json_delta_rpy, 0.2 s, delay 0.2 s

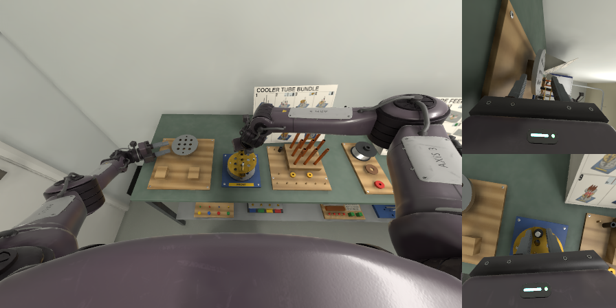R 550 -53 984, 42 11 -90, 24 -97 0, 29. L 603 334 912, 48 -86 -20, 10 -18 98, 51. Base. Head 0 56. Camera 128 2 1562, 55 0 -83, 0 -100 0

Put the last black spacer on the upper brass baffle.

{"right": {"position": {"x": 0.2, "y": -0.3, "z": 23.2}, "rotation": {"roll": 0.0, "pitch": 0.0, "yaw": -2.2}}}
